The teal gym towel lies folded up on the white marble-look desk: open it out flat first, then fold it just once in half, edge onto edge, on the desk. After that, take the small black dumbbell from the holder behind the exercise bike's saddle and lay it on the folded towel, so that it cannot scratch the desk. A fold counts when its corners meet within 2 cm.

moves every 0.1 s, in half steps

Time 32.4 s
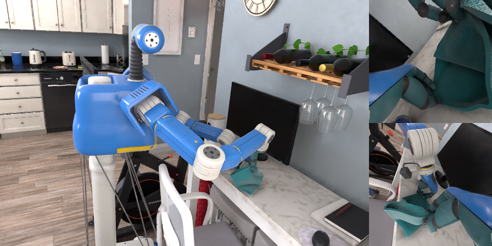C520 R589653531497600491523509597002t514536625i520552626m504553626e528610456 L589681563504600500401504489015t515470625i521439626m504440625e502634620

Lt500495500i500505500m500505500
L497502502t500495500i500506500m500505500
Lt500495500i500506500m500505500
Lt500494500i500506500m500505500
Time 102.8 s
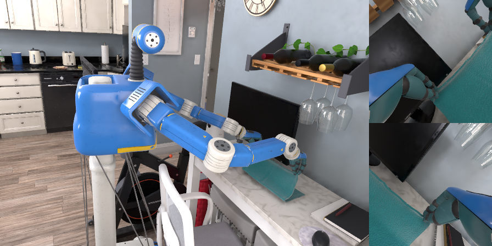C520 R638652524518598511584479550000t515541625i522550626m504550625e537608466 L608653579539591511412541474000t517459626i523446627m505451625e511618631

hold
hold
hold
hold
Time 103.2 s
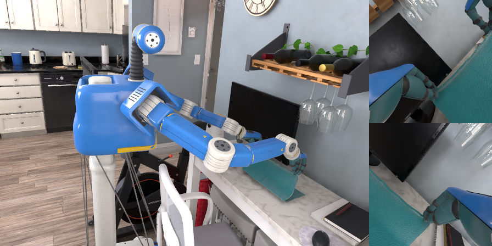C520 R639652524518598511584479550000t515541625i522550626m504550625e537608466 L608653579539591511412541474000t517459626i523446627m505451625e511618631

hold
hold
hold
hold
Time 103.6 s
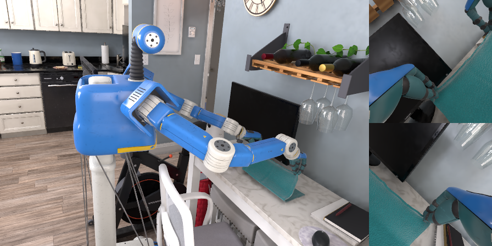C520 R639652524518598511584479550000t515541625i522550626m504550625e537608466 L608653579539591511412541474000t517459626i523446627m505451625e511618631

R504504505498500501500 L504504505
R512514509 L510512507
R521524514498500504500 L517524512501498502500
R526532518496500505500 L521530514
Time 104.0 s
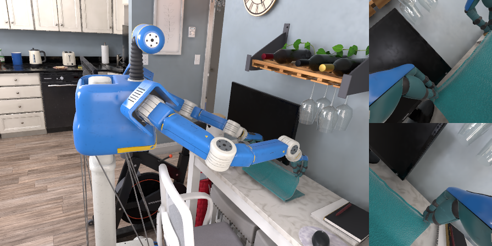C520 R642656525515598510584482550000t515541625i522550626m504550625e539609471 L611657581538592512412540473000t517459626i523446627m505451625e511619630

R529534521496500505500 L521532514500500503500e505496481
R526536518 L520534513
R518536514497500502500 L516534511
R513536510497500502500 L512534509500500500500
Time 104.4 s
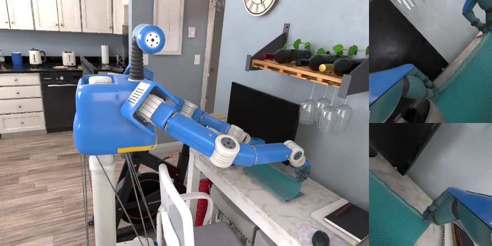C520 R647664528512599508585486551000t515541625i522550626m504550625e544611482 L616665583537592512412539473000t517459626i523446627m505451625e512619626

R510536510497502502500 L509532508500500503500
R510534510497502502500 L505532506
R505534506497500502500 L502530506
R501528504 L501528504
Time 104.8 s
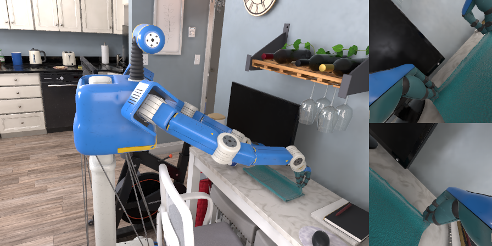C520 R650673530510599506585488551000t515541625i522550626m504550625e546613491 L617673584536593511411538473000t517459626i523446627m505451625e511620622

R498526504498500501500 L500526503
R497524502 L497522502
R497520502 L496518501
R496514501 L496512501
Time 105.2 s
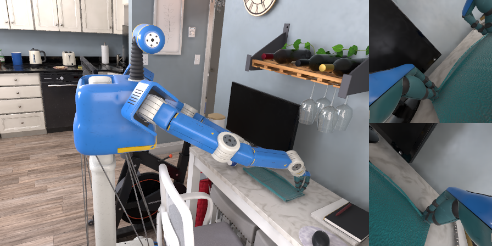C520 R650678530509599506585489551000t515541625i522550626m504550625e547614497 L618678584536593511411538473000t517459626i523446627m505451625e510622619

L497504502
R494498502498500501500
hold
hold
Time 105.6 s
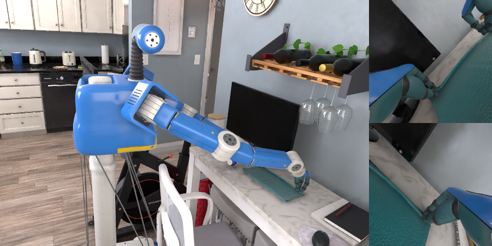C520 R650679530509599505586490551000t515541625i522550626m504550625e548614499 L617678584536593512411538473000t517459626i523446627m505451625e510622619

hold
hold
L497496500
hold
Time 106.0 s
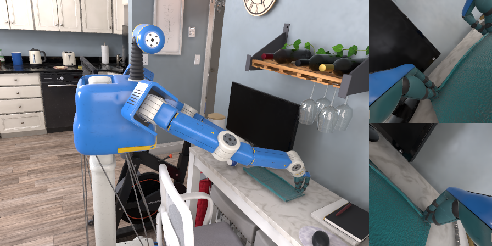C520 R650679530509599505586490551000t515541625i522550626m504550625e548614499 L618678584536593512411538473000t517459626i523446627m505451625e510622619

hold
hold
hold
R496492501t503528487i497482491m500493496 L496492501t502469487i496523490m500506497
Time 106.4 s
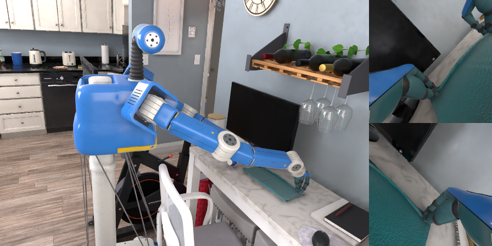C520 R650679530509599505586490551000t515541625i522550626m504550625e548614499 L618678584536593511411538473000t517459626i523446627m505451625e510622619

R496490501t502511494i499496497m500503498 L496490501t500487494i498509496m499496499
Rt501492499i499511500m500514501 L497492502t499508498i498493498m500489500
Rt500485500i500516500m501512500 Lt499514499i498493498m500484501
Rt501483500i499516499m500515501 Lt499517498i499483499m500484501
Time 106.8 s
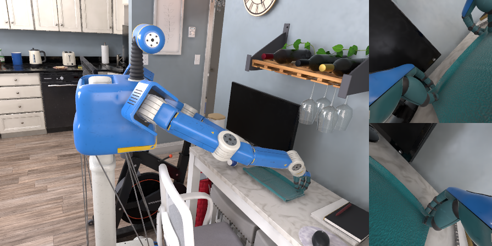C520 R651678530509599505586490551015t515532624i522562626m504562625e548613499 L618678584536593511411538473013t516467625i521440625m504438625e510622619

R494492502t500489500i499510500m500507500 L497494502t499512500i500489500m500490501
R497486502t500496500i499503500 L500488503t500504500i500495500m500496500
R500478503t500500501 L504478505i500502500
R502470506t500501500i500499500 L506466508i500502500m500501500
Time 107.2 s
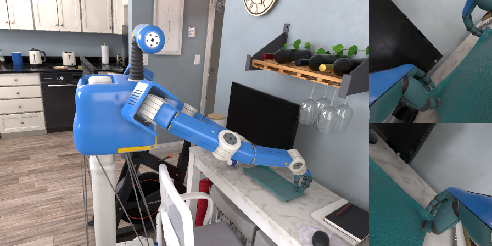C520 R651676530509599505586490551028t515525625i521568625m504568625e548613499 L619675584536593512411538473028t515474624i521432625m504432625e511621619

R505464506t500495500i500505500m500506500 L507460510
R503458508t500491500i500509500m500510500 L508454507e512476506
R498456507500498500500 L502450499500504500500t500506500i500494500m500494500e513474513
R486450501500496500500 L481440485500510503500t500510500i500490500m500490500
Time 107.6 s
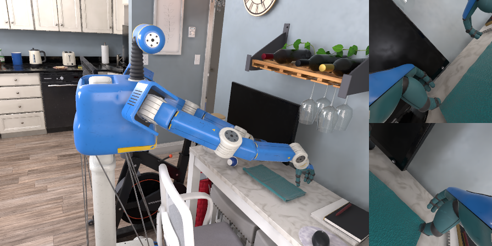C520 R653668531509599505585490552044t515518625i521576625m504577625e549610498 L620666585536593511411537475032t515477624i521430625m504430625e513617622

R470444493500494500500 L458430469498516507500
R449442486500490500500 L444426460498518507500t500505500
R435440482498486501500e476486413 L439428456498520507500
R429440479500484503500 L434430460498520507500
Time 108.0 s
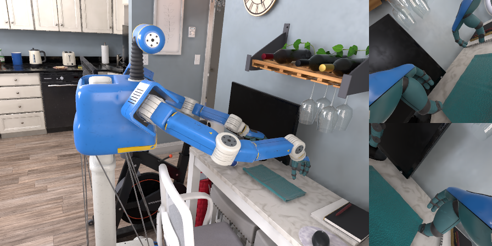C520 R643657528508600505581491558045t515517625i521577625m504578625e545608481 L609651576533594505407533487046t515484624i521423625m504423625e512615632

R427444480500484503500 L430432471499520508500
R425446484500486503500 L423440491499518511500e495480549
R423450488498486504500 L416444509499514511500
R420460494498486504500 L412448520499512511500
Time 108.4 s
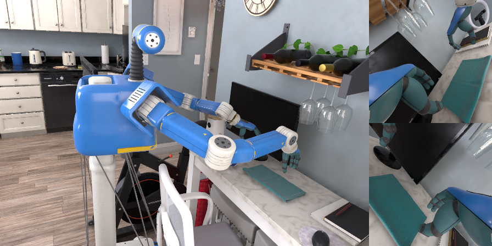C520 R627647525506600504575493566045t515517625i521577625m504578625e537604465 L593639574527596501404527498046t515484624i521423625m504423625e511612643

R413468501500488503500 L410448521500512513500
R411476505500488503500 L412448520501512512500
R410478508498488504500e467474457 L412448517501512512500
R410480508498490504500 L412448517500512513500
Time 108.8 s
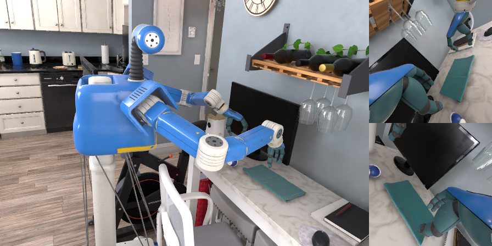C520 R609642526504600503569495572045t515517625i521577625m504578625e529599454 L574629578520598499402520507046t515484624i521423625m504423625e507609653

R410480508500490503500 L414448523500512513500e483474543
R413480509500490503500 L418454538500510510500
R412478510498490501500 L423460554500508507500
R410480511497488502500 L428466568500508507500
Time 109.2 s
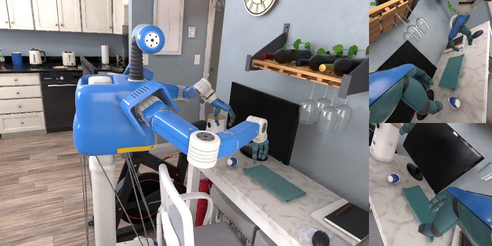C520 R591639527503600502564496577045t515517625i521577625m504578625e521593446 L558621586514599498402514514046t515484624i521423625m504423625e501605664

R409480509498488504500 L433468574500506507500
R410480508498490504500 L437470579501504504500
R410480508498490501500 L437472579501504504500
R413480509498490501500 L436470577501506504500
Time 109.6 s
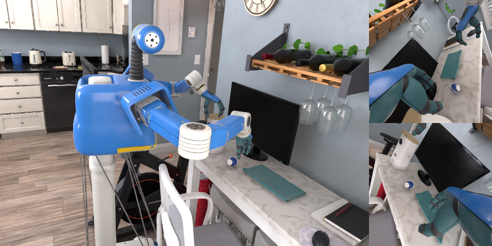C520 R572635529502600501558498582045t515517625i521577625m504578625e513584440 L545615602511599498402511518046t515484624i521423625m504423625e488603678

R419482507498490504500 L437470576501506504500
R432484507498492504500 L448476563501504504500
R448488505500494503500 L463482546
R471492502 L481490525
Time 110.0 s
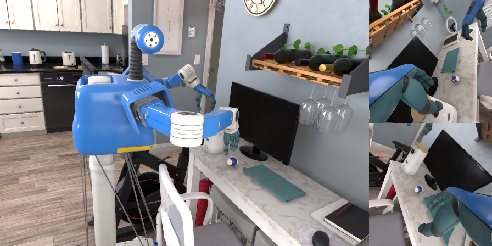C520 R560633530500600500554500584045t515517625i521577625m504578625e507574438 L535610614509600498403509521046t515484624i521423625m504423625e473599687

hold
hold
hold
hold
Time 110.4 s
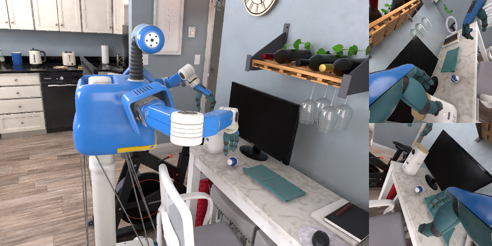C520 R560633530500600500553500585045t515517625i521577625m504578625e507573438 L535611614509600498403509521046t515484624i521423625m504423625e472599688

L496496501
Le492482509
Le485458514
Le481448517
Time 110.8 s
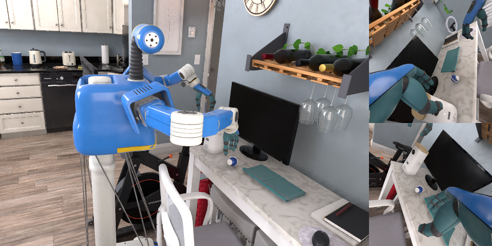C520 R560633530500600500553500585045t515517625i521577625m504578625e507573438 L535610614509600499403509521046t515484624i521423625m504423625e471595689

Le481448515
hold
hold
hold
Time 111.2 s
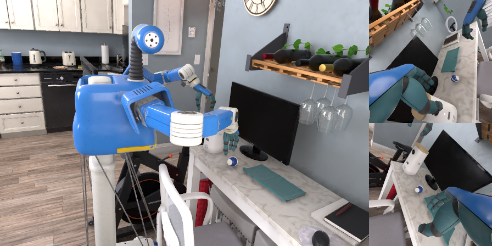C520 R560633530500600500553500585045t515517625i521577625m504578625e507573438 L535610614509600499403509521046t515484624i521423625m504423625e469588691

L498498501
hold
hold
R497494500 L497492500e498488501
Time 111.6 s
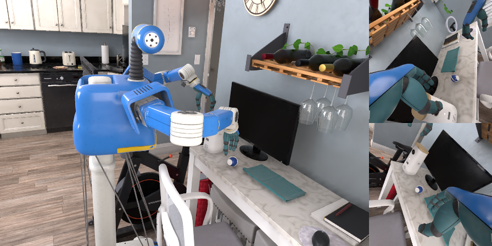C520 R560633530500600500553500585045t515517625i521577625m504578625e507573438 L535610614509600498403509521046t515484624i521423625m504423625e469588691

R497484500e503486500 L497484500e498480501
R497472500e502474503 L496472501e498474501
R496462501e501468502 L496464501e500470500
R496452501e501462502 L497452502e500460500
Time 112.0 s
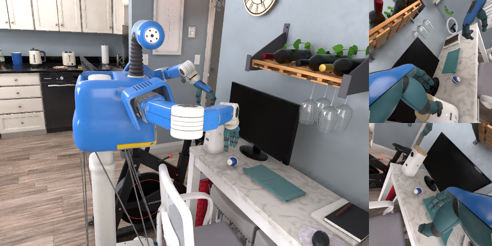C520 R560627530500600500553500585045t515517625i521577625m504578625e507568438 L535604614509600498403509521046t515484624i521423625m504423625e468583691

R497444500e500454500 L498442501e502452499
R497446500e501454502 L497446500e500454500
R497448500e501454502 L497448500e500454500
R497456500e503462500 L497456500e498458501
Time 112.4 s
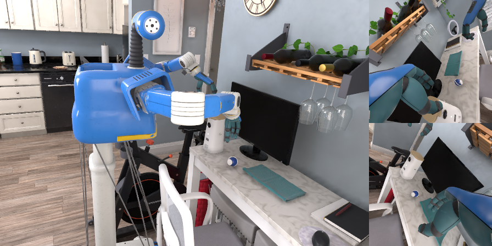C520 R560616530500600500553500585045t515517625i521577625m504578625e506557438 L535594614509600498403509521046t515484624i521423625m504423625e469573691

R497454500e503462500 L498454501e500458500
R497450500e503458500 L497452500e500456500
R497450500e503456500 L497452500e498454501
R497452500e503456500 L496452501e498454501
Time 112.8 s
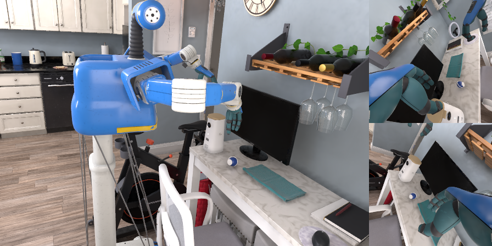C520 R560607530500600500553500585045t515517625i521577625m504578625e506548438 L535584614509600498403509521046t515484624i521423625m504423625e469563691

R497450500e503456500 L496448501e500454500
R497450500e503456500 L496450501e500454500
R496450501e503456500 L498452501e500454500
R496450501e503456500 L498452501e500454500
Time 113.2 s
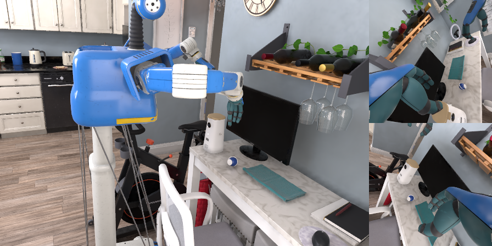C520 R559597530500600500553500585045t515517625i521577625m504578625e506538438 L535574614509600498403509521046t515484624i521423625m504423625e469553691

R498450501e503456500 L497450500e500454500
R497450500e503456500 L497448500e500452500
R497450500e503458500 L497450500e500454500
R496452501e503458500 L496452501e498456501
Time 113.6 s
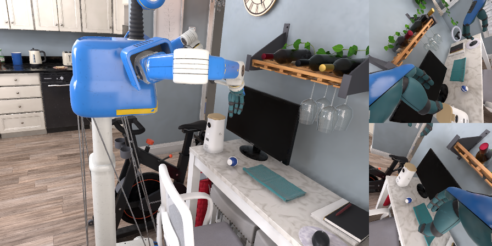C520 R560587530500600500553500585045t515517625i521577625m504578625e506528438 L535564614509600498403509521046t515484624i521423625m504423625e469543691

R497454500e503458500 L496454501e498456501
R497460500e503462500 L497460502e496458501
R497470500e503474500 L498472501e497470500
R496482501e503486500 L497482500e498484504
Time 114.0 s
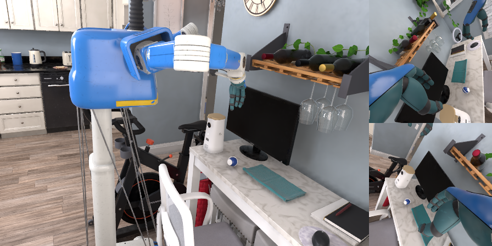C520 R560580530500600500553500585045t515517625i521577625m504578625e507520438 L535557614509600498403509521046t515484624i521423625m504423625e468535691

hold
hold
hold
hold
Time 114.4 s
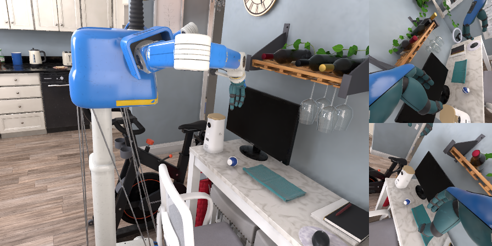C520 R560580530500600500553500585045t515517625i521577625m504578625e507519438 L535557614509600498403509521046t515484624i521423625m504423625e468534691

hold
B498501501
B488504504
B473509509
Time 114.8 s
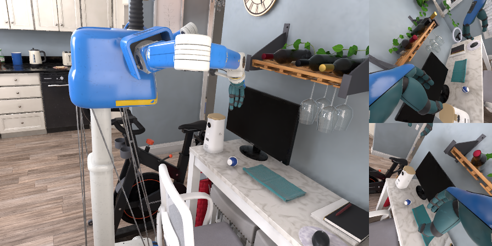C520 R558580531499600500553500585045t515517625i521577625m504578625e505519438 L534558615508600498402508520046t515484624i521423625m504423625e466534691

L484494502 B460514513
B453517516
B452517517
B458514514
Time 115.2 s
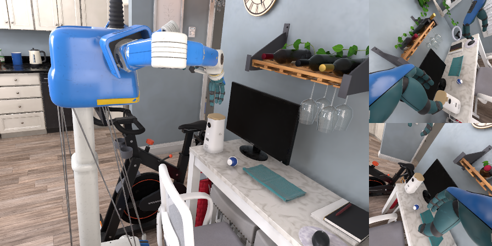C520 R535579537500600500549499587045t515517625i521577625m504578625e491519442 L506556620509600499402509515046t515484624i521423625m504423625e439534693

B470510510
B486504504
B494499495
B493496481
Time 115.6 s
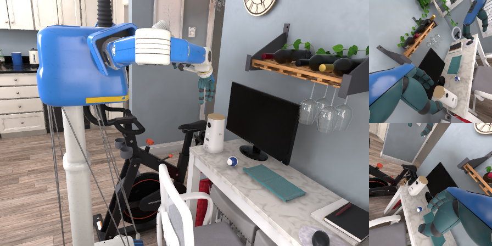C520 R529579538500600500549500587045t515517625i521577625m504578625e483519442 L500557621509600498402509515046t515484624i521423625m504423625e430534692

B486495466
B480493452
B475492442
B471491434
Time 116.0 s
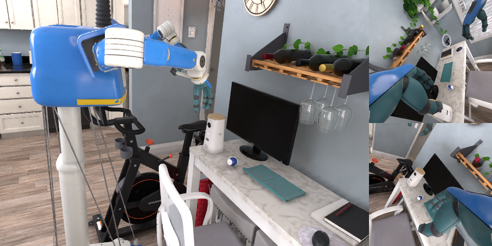C520 R519580511499600500561500579045t515517625i521577625m504578625e461518427 L503557597508600498405508530046t515484624i521423625m504423625e442534682

B468491428
R498496504 B467490426
B468490429
B470491433
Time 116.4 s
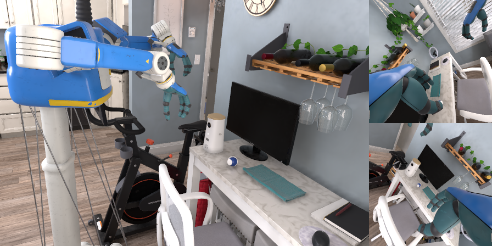C520 R494580480500600501577499564045t515517625i521577625m504578625e421519410 L497557567508600496413509549046t515484624i521423625m504423625e456534664

B475492442
B480493453
B486495466
B492498482
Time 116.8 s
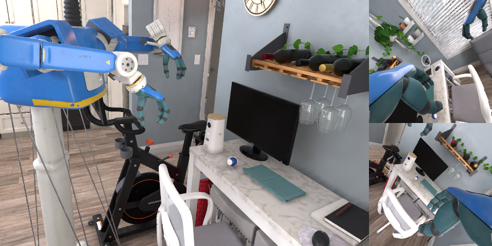C520 R477579464501600501584499554046t515517625i521577625m504578625e393519404 L490556550508600495420509560046t515484624i521423625m504423625e463534650

B495498494
B493496500
B485493501
B476490501
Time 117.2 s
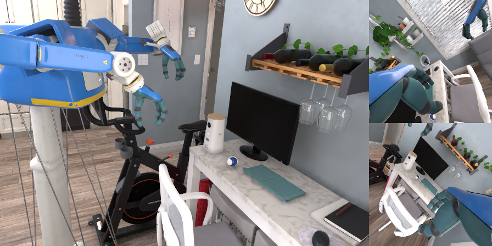C520 R475580464499600500584500554046t515517625i521577625m504578625e387520402 L489558551506600495420508560046t515484624i521423625m504423625e460534648

B468487501
B460483502
B454480502
B447478501
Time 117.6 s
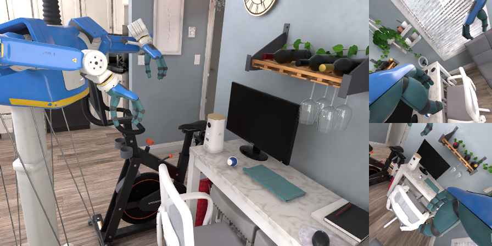C520 R454579459500600500584500554046t515517625i521577625m504578625e370518398 L468557545507600495420509560046t515484624i521423625m504423625e443534643

B443477501
B439475501
B436473501
B435473501
